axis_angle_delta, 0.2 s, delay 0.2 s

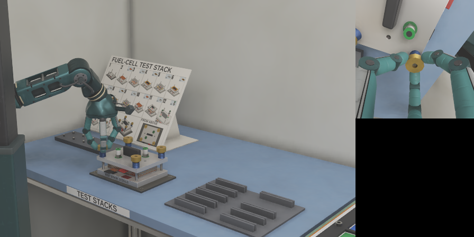R 170 -278 90, 0 1 -100, -67 75 0, 25, tips 0 -20 152, 18 10 152, -18 11 152. Base. Camera -1459 -525 641, 96 1 -27, 1 -100 0

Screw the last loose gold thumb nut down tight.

position: 0.1 0.0 0.1; rotation: -0.05 0.00 -1.00 10.2; gripper: 3.1; thumb: 0.0 -0.3 -0.1; index: 0.3 0.2 0.0; middle: -0.3 0.1 0.0
base: 0.0 0.0 0.0
